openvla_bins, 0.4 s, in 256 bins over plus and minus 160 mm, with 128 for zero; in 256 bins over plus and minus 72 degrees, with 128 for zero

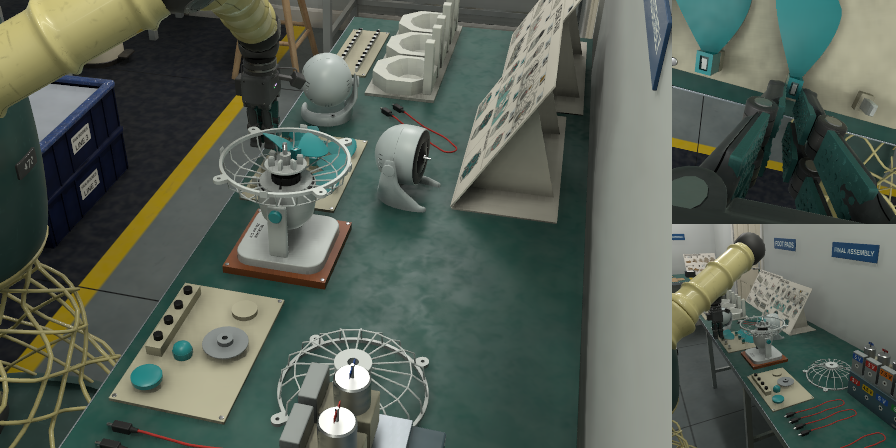R -144 -174 1662, 1 82 57, -27 55 -79, 10. Base. Camera 844, -1 -82 -57

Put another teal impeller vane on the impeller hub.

128 126 126 128 128 128 12 128 128 128
